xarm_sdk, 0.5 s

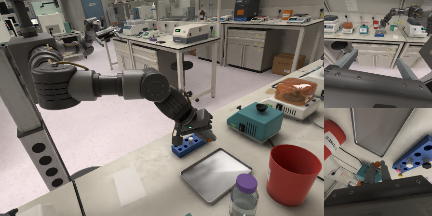R 432 -797 93, 56 -18 -81, -44 76 -48, 16. L 453 48 329, 0 -94 -33, -98 6 -17, 110. Camera 48 -1164 512, 44 76 -48, 83 -55 -10
right.set_servo_cartesian([432.3, -796.7, 93.3, -149.4, 20.4, -138.6])
right.set_gripper_position(126)
left.set_servo_cartesian([452.7, 47.6, 328.7, -153.3, -68.0, -118.5])
left.set_gripper_position(850)

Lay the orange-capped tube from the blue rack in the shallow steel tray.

right.set_servo_cartesian([426.8, -836.6, 41.3, -178.3, 44.4, -194.5])
right.set_gripper_position(90)
left.set_servo_cartesian([452.9, 47.6, 328.4, -153.3, -68.0, -118.5])
